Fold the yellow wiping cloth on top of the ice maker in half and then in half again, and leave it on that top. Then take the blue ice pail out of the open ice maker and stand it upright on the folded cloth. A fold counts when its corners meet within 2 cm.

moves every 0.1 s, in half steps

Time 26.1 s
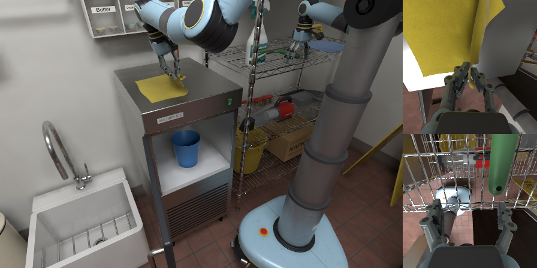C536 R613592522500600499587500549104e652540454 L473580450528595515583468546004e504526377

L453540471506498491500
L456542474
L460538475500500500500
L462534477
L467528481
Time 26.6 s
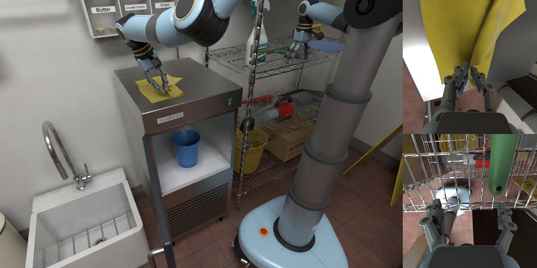C536 R613592522500600499587500549104e652540453 L462590444531594517581465546004e500522378

L480518488
hold
hold
hold
hold
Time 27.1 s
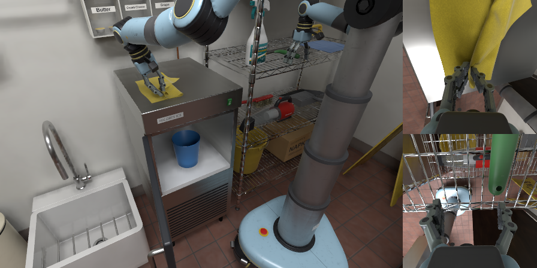C536 R613592522500600499587500549104e652540453 L460591443531594517582465546004e499522379

L500494500500500500512
L500490500500500500524
L500488498
L500484498500500500519
L496464499
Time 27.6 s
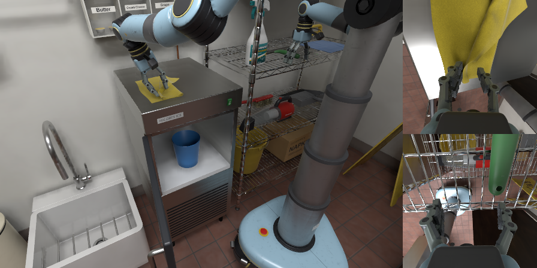C536 R613592522500600499587500549104e652540453 L460588443530594517582465546033e498522378

L495446505500506502508
L503452531500526510500
L512474560498546518508
L519490580497556522500
L521498584499560524507
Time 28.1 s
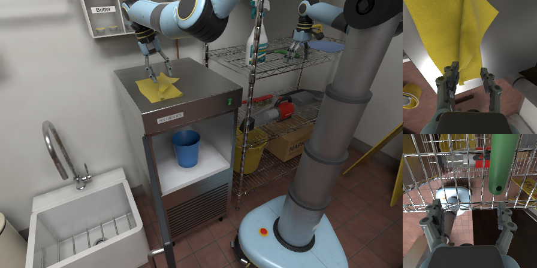C536 R613592523500600499587500549104e652540453 L462580455522597507596478518049e500523387

L521502580499562524500
L522502578499560524507
L520500576497556522500
L518500569498550520500
L513500554499538516500
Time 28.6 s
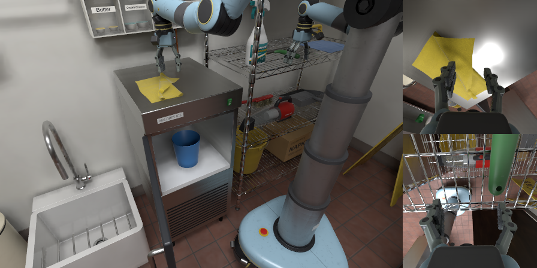C536 R613592523500600499587500549104e652540453 L467580475504600500595497469060e511525408

L509500535499524512500
L505500515501512506500
L503500505502504502503
hold
hold
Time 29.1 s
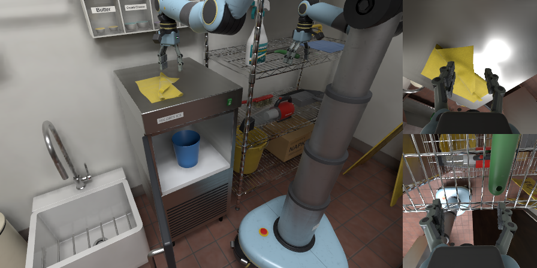C536 R613592522500600499587500549104e652540453 L468581478499600500593500462063e514525412

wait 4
L498500498
hold
hold
hold
L503514507500498500475
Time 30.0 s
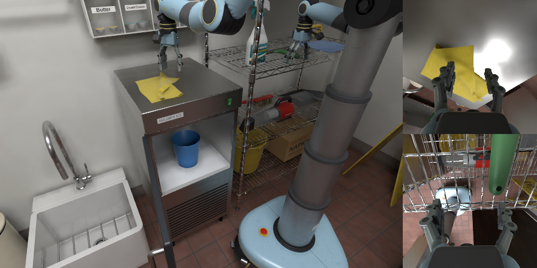C536 R613592522500600499587500549104e652540453 L467581478499600500593500462063e513525412

L502542519502496502500
L504556521502496502500
L503546513
L502528502502498502500
L500518498501496504500
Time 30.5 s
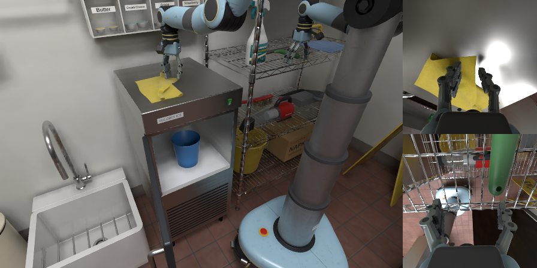C536 R613592523500600499587500549104e652540453 L468590481499600500593501464038e515524416

L500516498502496502500
L500514500
L500510500
L500510498
hold
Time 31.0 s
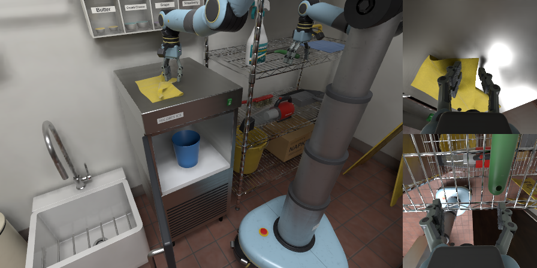C536 R613592522500600499587500549104e652540453 L468593481497600501594503466038e515524416

hold
hold
L496508501498498500487
L491508502498498500474
L489510504
L487510503500500498462
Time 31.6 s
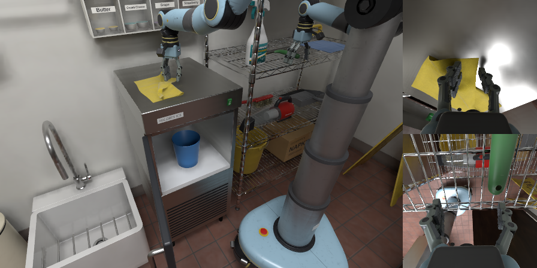C536 R613592522500600499587500549104e652540453 L467593482497600500594503467038e514523418

L485510503
L485510503
L494510501498500500500
L498508498
L498508498
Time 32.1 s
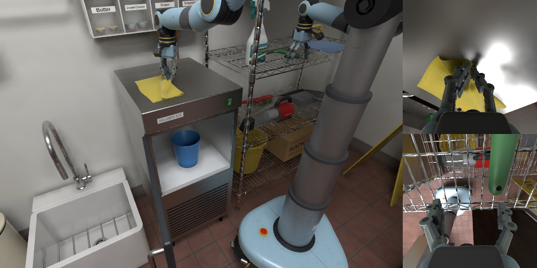C536 R613592522500600499587500549104e652540453 L464593483497600501594503467003e512520420

hold
hold
hold
L493490496499492496500
L481472494500482490500
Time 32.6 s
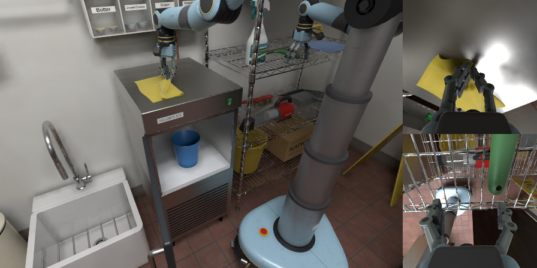C536 R613592522500600499587500549104e652540453 L463592483499600500596501471003e512520420

L463456492503468484500
L453452490504456480500
L446456486506448481500
L441464487510444484500
L441488487514444491500
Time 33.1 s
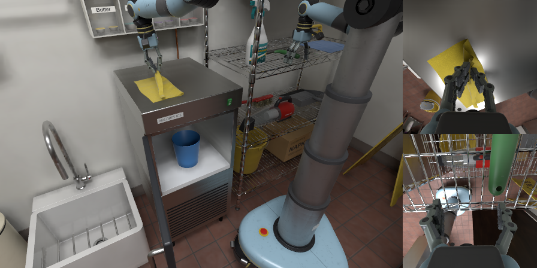C536 R613592522500600499587500549104e652540453 L449582480513599509598486512003e499509421

L446512486518446500500
L452532485519452508500
L454536488518460512500
L457534491515472516500
L465528492511484515500
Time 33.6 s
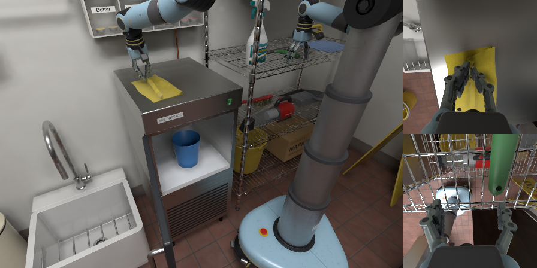C536 R613592522500600499587500549104e652540453 L438589477502597525590487542003e496510414

L480516496506492510500
hold
hold
hold
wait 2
L502500500
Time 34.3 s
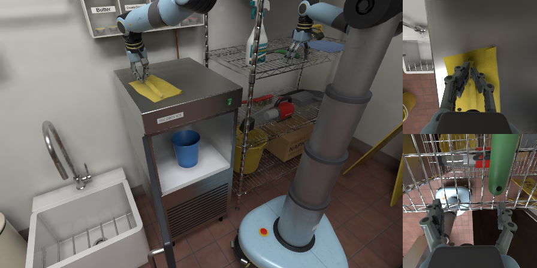C536 R613592522500600499587500549104e652540453 L436591477497596528589490545003e496511412

hold
hold
hold
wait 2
L493496494511496498500
L486494487520490494500
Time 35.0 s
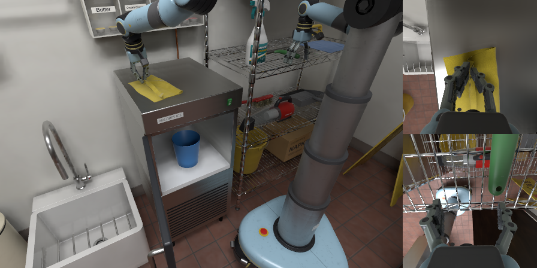C536 R613592523500600499587500549104e652540453 L435590476497595532588487546003e496512411

L481494482522488493500
L485496484520490492500
L492496492513494495500
L497498497
hold
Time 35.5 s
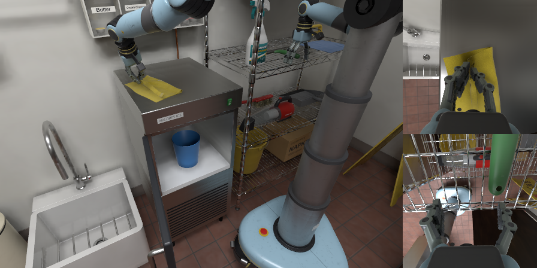C536 R613592522500600499587500549104e652540453 L432590474500590543584477549003e494513405

hold
L502498500484490501513
L500496500467480503525
L496494499466482507500
L491498494472490508500
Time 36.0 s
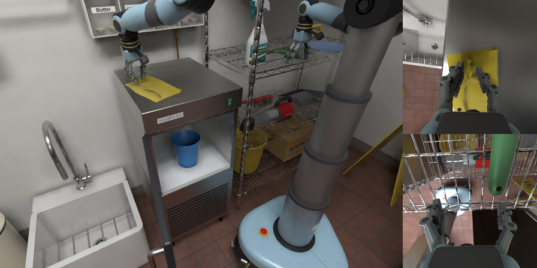C536 R613592523500600499587500549104e652540453 L432589474493597525579490561028e495511411

L485500486479494512500
L483500484482494517500
L482502480482494519500
L482502480482494519500
L481500482487496514500
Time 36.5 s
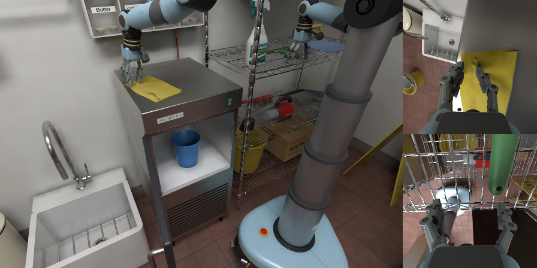C536 R613592522500600499587500549104e652540453 L427590469479597508575511565028e497511415

L485498482494498507508
L491480484495498497500
L505462485492500488511
L523448489493500478500
L538450486492502472500
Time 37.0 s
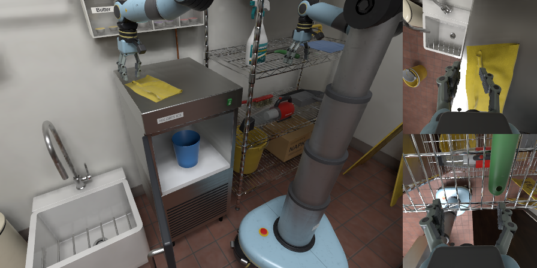C536 R613592522500600499587500549104e652540453 L427584466485599503576509565042e495510413

L536460487495502474500
L527472489496500481500
L515486495499500487500
L504494499499500494503
L502498500500500498503
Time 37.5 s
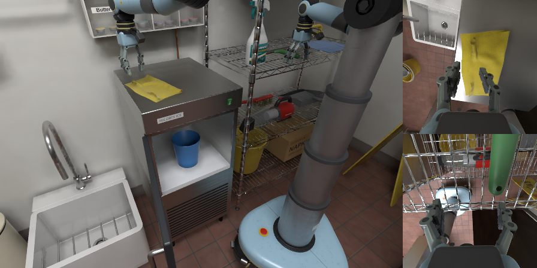C536 R613592522500600499587500549104e652540454 L433578464500600500577500564044e493508412

L500498498500500500503
L500500498
hold
hold
hold
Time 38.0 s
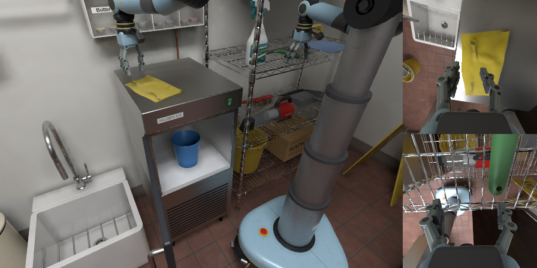C536 R613592522500600499587500549104e652540453 L433578464500600500577500564045e493508413

R512484480 L501482513500496500492
R526472456 L500464527500492500480
R543476434 L499444541500488500500
R554488420 L502436547500486500481
R559496417 L501436551500486502500
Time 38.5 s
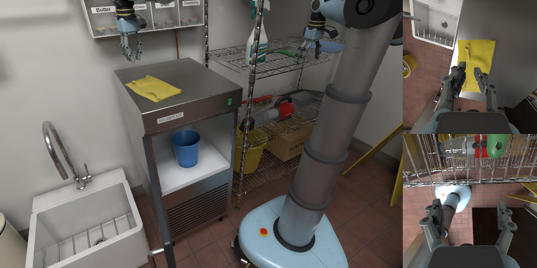C536 R622587508500600500587500548104e659542442 L433566473500600500571500571016e492503418

R555498424 L501444543500486500493
R543500442 L499458533500490500500
R527500461 L500472520500494500500
R512500480 L500488510
R506500493
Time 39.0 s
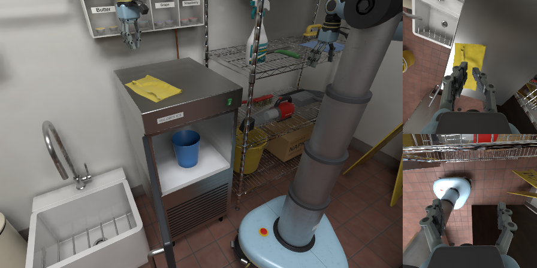C536 R630587497500600500587500548104e669541429 L433558479500600500566500575012e492496425

hold
hold
hold
R500506500e500508502 L500506500e500510498
R500520500e500522500 L500520500e500524498
R500536500e500538500 L500538500e500540498
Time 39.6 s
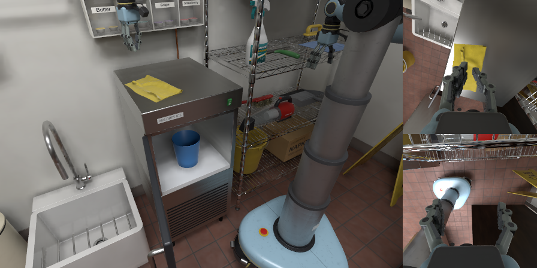C536 R630590497500600499588500548104e669542430 L433561479500600500566500575012e492498425

R500548500e500544500 L500550500e500546500
R500558500e500546498 L500558500e500546502
R500556500e500544498 L500552500e500546500
R502548498e500544498 L500546500e500546498
R500542498e500544500 L500542500e500546498
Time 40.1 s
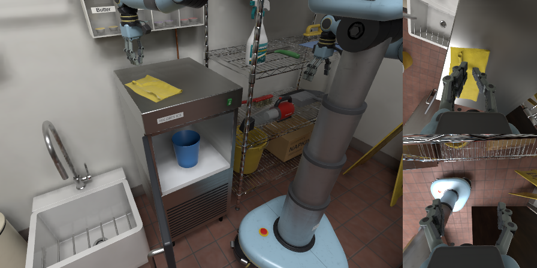C536 R630603498500600499588500548104e669554429 L433574479500600500566500575012e492510425

R500542498e500544500 L500544498e500546498
R500542500e500544500 L500542498e500546498
R500542500e500544500 L500542500e500546498
R500540500e500544500 L500538500e500548498
R500532500e500544502 L500530500e499548496
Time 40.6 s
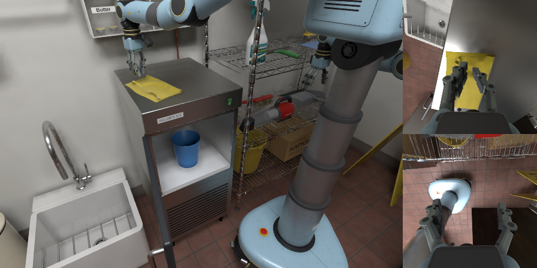C536 R630615497500600499588500548104e669566429 L433586479500600500566500575012e492522425

R502516500e502528502 L500516500e499532496
hold
hold
hold
hold
hold
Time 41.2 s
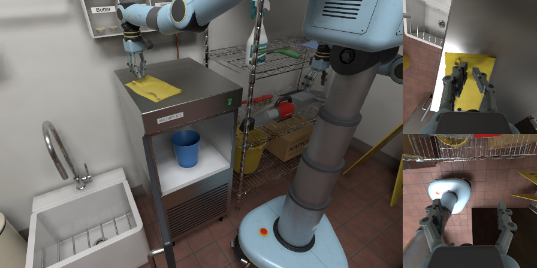C536 R630616498500600499588500548104e670569430 L433587479500600500566500575012e492526425

L502512500500498500500
L502528500
L502532500498500502500
L500524500498500502500
L500514500
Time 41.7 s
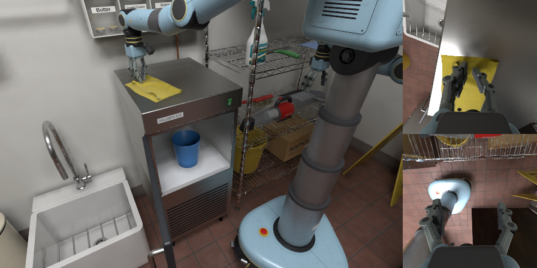C536 R630616498500600499588500548104e670569430 L433593479499600499566501575012e492524427

L500508500
L502508500
R498500500 L502506500
hold
L500504498
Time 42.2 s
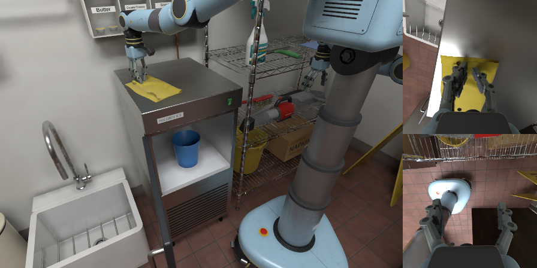C536 R630616497500600499588500548104e669569430 L433593479499600499566501575012e492524427

hold
hold
L499504496500500500509
L497504493498500500518
L494504490
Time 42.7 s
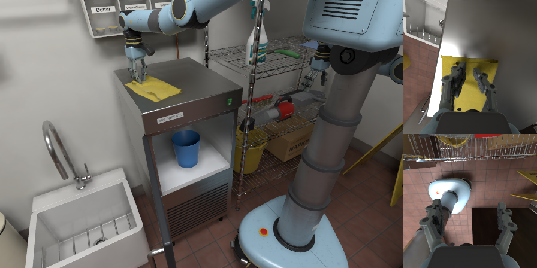C536 R630616497500600499588500548104e669569430 L432593479499600499566502575018e492524427

L494504490500500500514
L494504489
L494504489500502500511
L492504488
L494504490498500500511
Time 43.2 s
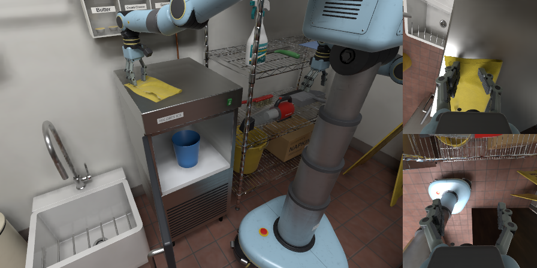C536 R630616497500600499588500548104e669569430 L431593477499600499566502575045e491524426

L494504490
L494504490
L496504491
hold
hold
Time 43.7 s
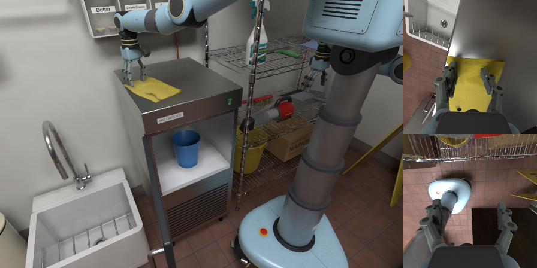C536 R630616497500600499588500548104e669569430 L429593475499600498566502575054e490523426

hold
L501480494
L505456487500502498500
L515442470502508498500
L526446455502512498500
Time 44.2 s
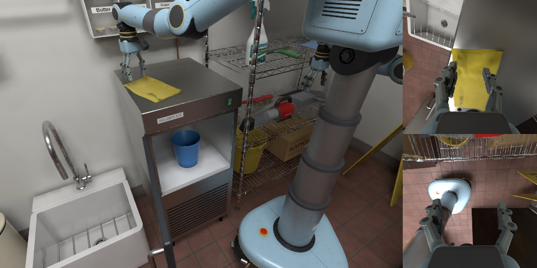C536 R630616498500600499588500548104e669569430 L431585471499600499568501573056e490529420

L528460457500512498500
L521472470500508498500
L511486486
L503494495498502498500
hold
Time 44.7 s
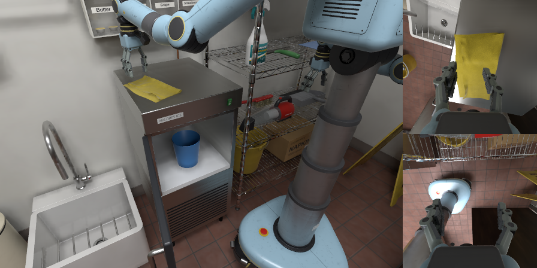C536 R630616497500600499588500548104e669569430 L435580466500600499572500569056e490536410

hold
L519502486502500500494
L541504470502502500485
L561508454504502501500
L573508446504502501486
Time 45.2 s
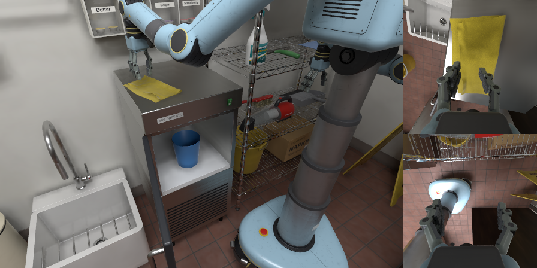C536 R630616497500600499588500548104e669569430 L443581459499600501573500569039e492542401

L581510440
L581512438502502498484
L575518438498502498500
L566522443497502497490
L549520455495500497500
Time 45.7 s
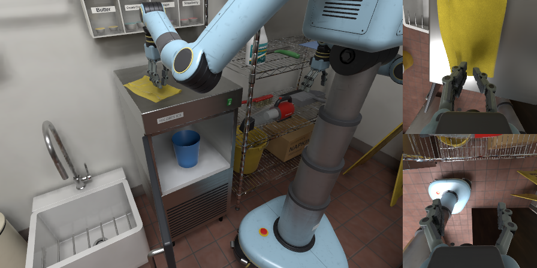C536 R630616497500600499588500548104e669569430 L462585444498600501574500568015e496549376

L532516468
L516508483
hold
hold
hold
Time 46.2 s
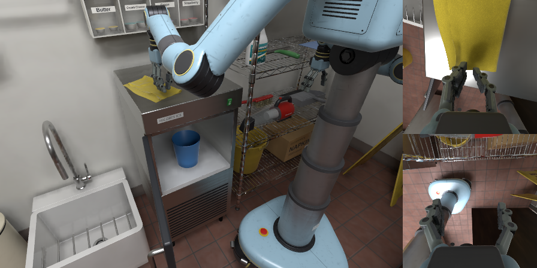C536 R630616497500600499588500548104e669569430 L465587441499600500573500568014e497549371

L500510500500500500497
L500528498
L503534497498500500500
L500526498498500502500
L500516500
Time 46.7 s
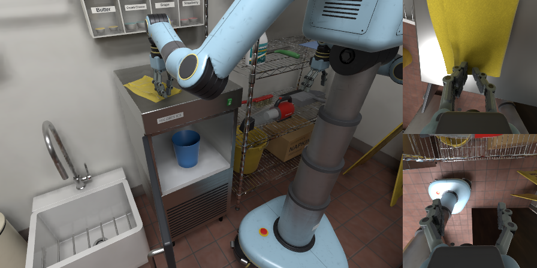C536 R630616497500600499588500548104e669569430 L465593441500600499573501568011e500551371

L500510500
L500506498
hold
hold
L500504498
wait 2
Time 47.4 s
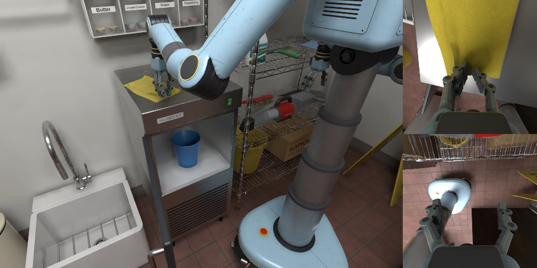C536 R630616497500600499588500548104e669569430 L465593441499600499573501568011e500551371

L497504495500500500508
L492504492500500500516
L490504490
L492504492498500500517
L493504492
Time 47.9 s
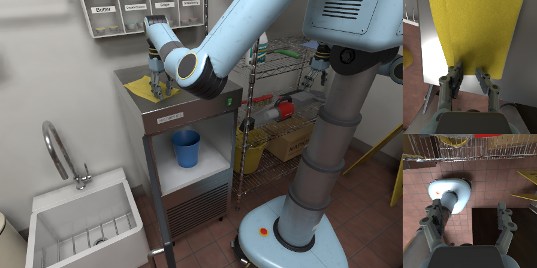C536 R630616497500600499588500548104e669569430 L463593440499600499573502568034e499550370

L493504492500500500510
L492504490
L492504492
L495504495500502500500
L498504498500504500500
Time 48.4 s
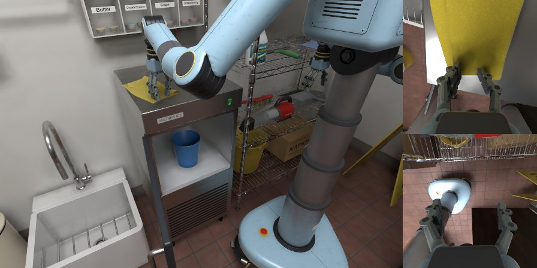C536 R630616497500600499588500548104e669569430 L462594438499600499574502567041e498549369

L500504498500508500500
L500504498500512500500
L500504498498516500500
L500504498498520498500
L500504500500520498500
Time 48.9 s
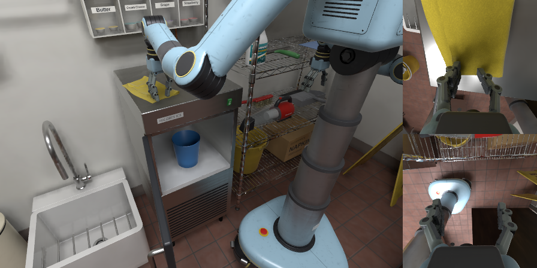C536 R630616497500600499588500548104e669569430 L462593438499600499582502557041e498549369

L500504500500518500500
L500504498500514500500
L500504498500510498500
L500504500500508498500
L500504500
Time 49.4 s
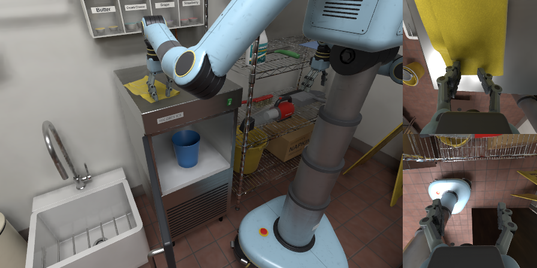C536 R630616497500600499588500548104e669569430 L462593438499600499587502549042e498549368

hold
hold
hold
L500480498500508500505
L502462500500518500507
L502462500500538498500
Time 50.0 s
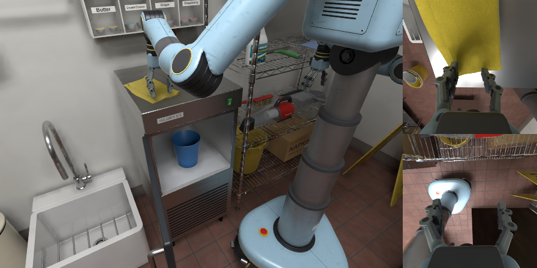C536 R630616497500600499588500548104e669569430 L462590438498600499590502543051e497547368

L504476499498556498503
L504486499498566498500
L504488501498568498500
L504488499500568498500
L504490499500566498500
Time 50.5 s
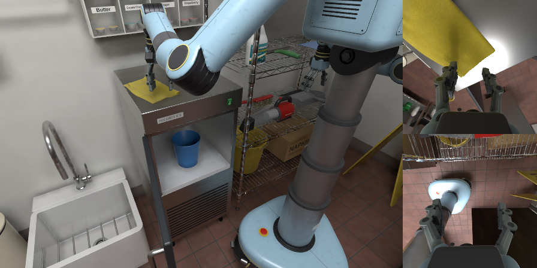C536 R630616497500600499588500548104e669569430 L463585438499600500598501482054e495546367

L504494499500566498500
L504496499498566498500
L504496499498566498500
L504496499500560498500
L504498499500546500500
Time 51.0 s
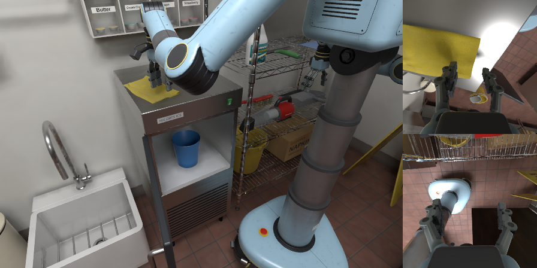C536 R630616497500600499588500548104e669569430 L464584438500600500577500436054e494545366

L502498498500532500500
L502498500500516500500
hold
L500500500500500500500
hold
L500504500500500500490
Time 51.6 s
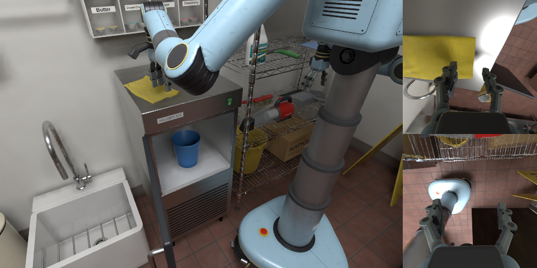C536 R630616497500600499588500548104e669569430 L464584438500600500566500425054e494545366

L498526498502500500500
L497548495503500503500
L497544495503502503500
L498526498503502503500
L500512500
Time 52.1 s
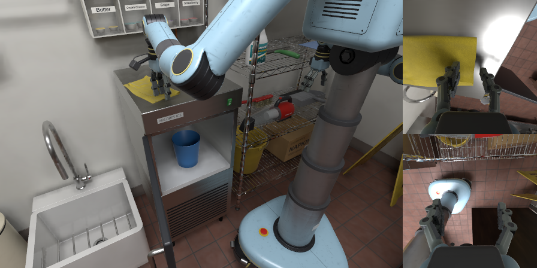C536 R630616497500600499588500548104e669569430 L463593437499600502566503425044e497547364

L500510500502500502500
L500508500
L500506500
hold
hold
L497504503498498500485
